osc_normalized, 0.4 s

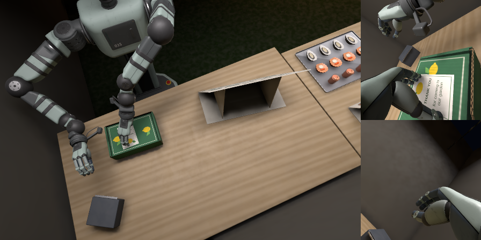R 635 -294 973, 88 8 -47, 47 5 88, 13, tips 13 34 104, 18 60 105, 4 60 105, -11 61 102. L 504 -144 874, 2 -2 -100, -80 60 -3, 81, tips 14 7 103, 18 -88 105, 4 -90 106, -11 -91 102. Base. Camera 863 42 1732, -36 7 -93, 35 93 -6

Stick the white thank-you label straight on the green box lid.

[-0.003, 0.005, 0.003, 0.000, 0.000, 0.000, 0.68, 0.000, 0.000, 0.000, 0.000, 0.000, 0.000, 0.000, 0.000, 0.000, 0.000, 0.000, 0.000, 0.007, 0.222, 0.015, 0.105, 0.134, -0.019, -1.00, -0.009, 0.023, 0.000, 0.000, 0.000, 0.000, 0.000, 0.000, 0.000, 0.000, 0.000, 0.000, 0.000, 0.000, 0.000]
